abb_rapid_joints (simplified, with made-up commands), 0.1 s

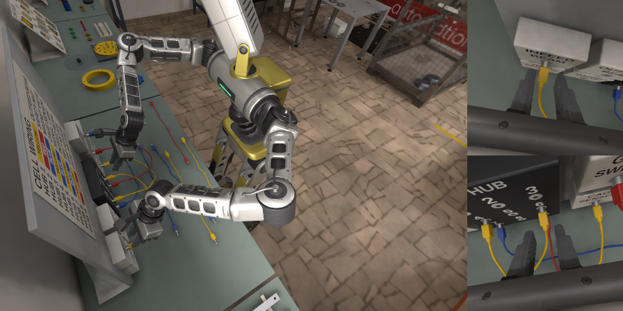R joints 100 21 -114 96 -118 63 -93, 545 -61 983, 54 -1 -84, 0 -100 1, 25. L joints 106 50 -117 99 -110 54 -122, 569 254 1016, 54 -1 -84, -1 -100 1, 25. Torso joints 466. Base. Camera 486 563 1743, -37 -47 -80, -84 53 8
T_ROB_R: MoveAbsJ [100.0,20.7,-114.3,96.5,-118.0,63.0,-92.5], v10, fine, tool0;
T_ROB_R: g_MoveTo 25.2;
T_ROB_L: MoveAbsJ [106.0,50.4,-116.7,99.5,-110.1,53.6,-122.0], v10, fine, tool0;
T_ROB_L: g_MoveTo 25.2;
Set_torso [466.3];
Set_base [0.0,0.0,0.0];

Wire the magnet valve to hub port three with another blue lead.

T_ROB_R: MoveAbsJ [105.5,24.4,-112.1,106.8,-115.4,69.6,-86.1], v500, fine, tool0;
T_ROB_L: MoveAbsJ [109.9,50.9,-117.5,103.1,-109.7,57.6,-116.9], v200, fine, tool0;
Set_base [0.1,0.0,0.0];
